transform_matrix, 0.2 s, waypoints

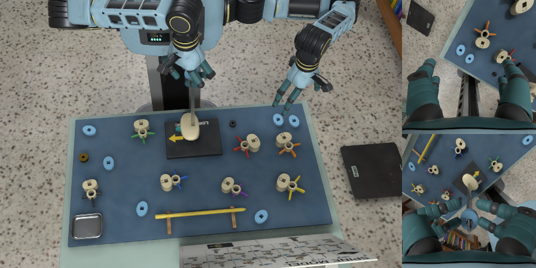R 389 32 325, -1 1 -100, -69 -73 0, 19, tips 19 -18 108, 19 18 108, -19 22 109, -19 -21 109. L 352 344 179, 0 0 -100, 57 -82 0, 112, tips 19 66 131, 19 -66 131, -19 -66 131, -19 66 131. Base. Camera 1106 1 1219, -53 5 -85, 8 100 1
right matrix: 0.725 -0.688 -0.006 0.389 -0.688 -0.725 0.008 0.032 -0.010 -0.002 -1.000 0.325; gripper: 0.019; thumb: 0.019 -0.018 0.108; index: 0.019 0.018 0.108; middle: -0.019 0.022 0.109; ring: -0.019 -0.021 0.109
left matrix: 0.819 0.574 0.001 0.352 0.574 -0.819 -0.003 0.344 -0.001 0.003 -1.000 0.179; gripper: 0.112; thumb: 0.019 0.066 0.131; index: 0.019 -0.066 0.131; middle: -0.019 -0.066 0.131; ring: -0.019 0.066 0.131
base: 0.000 0.000 0.000

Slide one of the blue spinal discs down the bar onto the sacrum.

right matrix: 0.725 -0.688 -0.006 0.389 -0.688 -0.725 0.008 0.033 -0.009 -0.002 -1.000 0.326; gripper: 0.037; thumb: 0.019 -0.027 0.112; index: 0.019 0.027 0.111; middle: -0.019 0.027 0.111; ring: -0.019 -0.027 0.112
left matrix: 0.819 0.574 0.001 0.352 0.574 -0.819 -0.003 0.345 -0.001 0.003 -1.000 0.179
